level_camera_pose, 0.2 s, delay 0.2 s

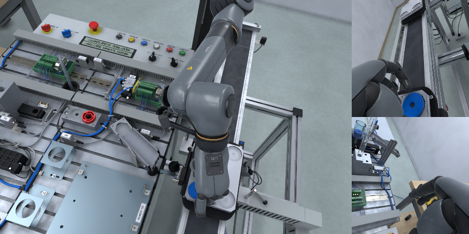R -337 380 815, 0 100 0, -87 0 -49, 96, tips 17 -13 122, 29 106 124, 6 107 125, -18 107 121. L 96 561 151, 0 100 1, -16 -1 99, 28, tips 17 -15 108, 27 -77 109, 6 -44 75, -13 -40 67. Camera 1514, 7 85 52, 100 -8 0
R416595454500600500413500451096t500500500i500500500m500500500r500500500 L524640288500600501484499599028t500500500i500500500m500500500r500500500

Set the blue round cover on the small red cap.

L524641288500600501484499599029t500500501
